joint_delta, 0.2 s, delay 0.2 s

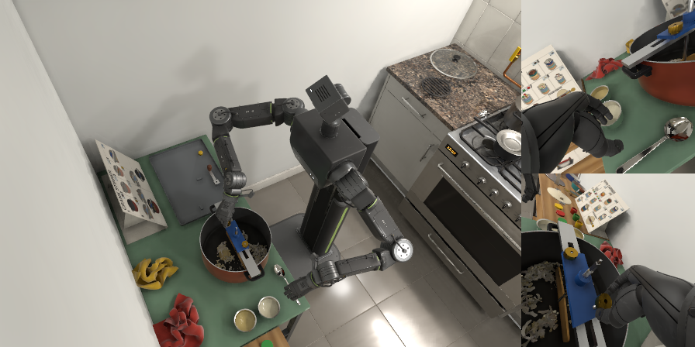R joints 80 30 -95 110 50 -58 53, 490 14 193, 0 1 -100, 79 62 0, 11, tips 13 23 104, 13 57 105, 5 38 53, -9 36 47, -18 35 43. L joints -35 50 24 125 58 -55 16, 371 357 123, 0 -24 -97, -100 0 0, 35, tips 13 -15 105, 18 -63 105, 3 -63 105, -10 -64 102, -24 -66 92. Torso joints 819. Base. Camera 820 720 1620, -33 -49 -81, -88 48 6

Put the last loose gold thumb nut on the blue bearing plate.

R499497497494500502492489t501512497i502488497r500500500l501499501 L500500500500500500500501t500500499i500500500m500500500r500500500l500500500 B500500500
